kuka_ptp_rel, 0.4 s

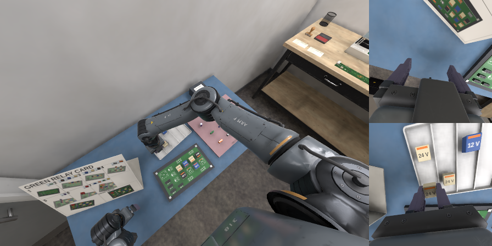R joints 73 6 -115 67 -59 -6 -33, 480 -43 921, 1 0 -100, 10 -100 0, 30. L joints -27 5 -5 124 14 -98 2, 276 251 960, 0 0 -100, 17 -99 0, 94. Torso joints 626. Base. Camera 209 -38 1738, 34 -27 -90, -61 -79 0

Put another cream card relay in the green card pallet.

R: PTP_REL {A1 0.02, A2 11.83, A3 1.67, A4 26.12, A5 -3.39, A6 -11.96, A7 14.88}
R: GRIP(20.9)
L: PTP_REL {A1 0.04, A2 -0.01, A3 0.08, A4 0.00, A5 0.00, A6 -0.04, A7 -0.07}
